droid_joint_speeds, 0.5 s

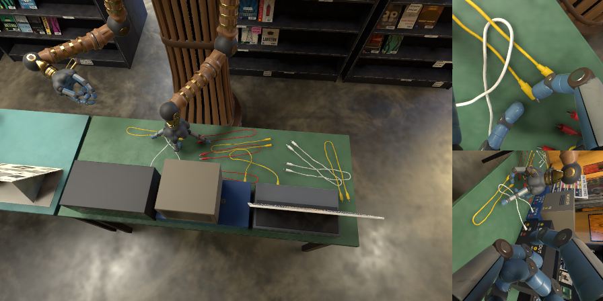R joints -46 -9 92 100 78 -116 -32, 444 -377 1041, 33 86 -40, 87 -10 49, 0, tips 0 17 153, 17 0 179, 0 -24 111, -17 0 179. L joints -9 4 -21 87 2 -91 30, 507 10 805, -1 0 -100, -100 0 1, 25, tips 0 22 162, 146 0 158, 0 -22 162, -144 0 159. Torso joints 589. Base. Camera 1104 346 2061, -41 -7 -91, -11 99 -3

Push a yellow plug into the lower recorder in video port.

[0.00, 0.00, 0.00, 0.00, 0.00, 0.00, 0.00, 1.00, 0.000, 0.000, -0.002, 0.000, 0.000, 0.000, 0.000, 0.000, 0.000, 0.000, 0.000, 0.000, 0.00, 0.02, 0.00, -0.03, 0.01, 0.02, 0.00, 0.87, 0.000, 0.000, 0.000, 0.000, 0.000, 0.000, 0.000, 0.000, 0.000, 0.000, 0.000, 0.000, 0.000, 0.000, 0.000, 0.000]
